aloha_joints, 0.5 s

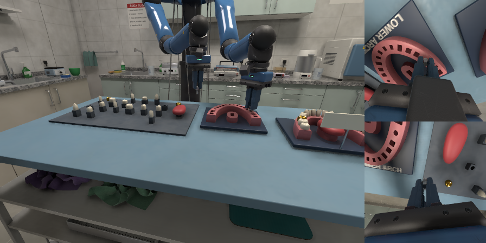R joints -39 39 67 0 -106 -163, 525 146 1016, 0 0 -100, 37 -93 0, 11. L joints 15 33 69 0 -102 120, 608 361 966, 0 0 -100, 70 71 0, 11. Torso joints 780. Base. Camera 1248 248 1151, -90 -21 -38, -23 97 0
[0.270, 0.577, 1.203, 0.001, -1.779, 2.091, 0.12, -0.682, 0.682, 1.173, 0.003, -1.851, -2.840, 0.12, 0.780, 0.000, 0.000, 0.000]

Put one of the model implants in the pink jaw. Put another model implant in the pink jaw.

[0.272, 0.575, 1.201, 0.002, -1.775, 0.998, 0.00, -0.683, 0.683, 1.170, 0.003, -1.851, -2.840, 0.00, 0.780, 0.000, 0.000, 0.001]
